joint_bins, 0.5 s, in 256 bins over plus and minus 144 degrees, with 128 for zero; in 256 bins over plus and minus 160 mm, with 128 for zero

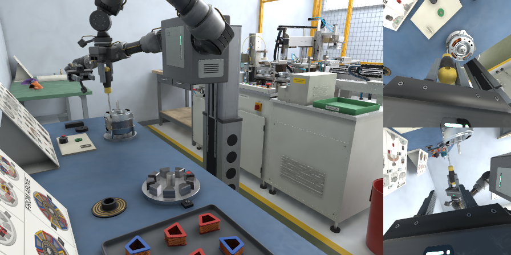R joints 72 53 -88 97 -13 55 64, 506 -152 240, -17 98 -6, -98 -17 0, 55. L joints 130 8 -118 113 -54 28 -33, 445 67 258, 0 0 -100, -74 -68 0, 33. Torso joints 793. Base. Camera 596 1175 390, -40 -87 -30, -91 42 -1

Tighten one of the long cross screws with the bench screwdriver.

128 128 128 128 128 128 128 128 125 129 132 128 123 127 184 0 128 128 128 128
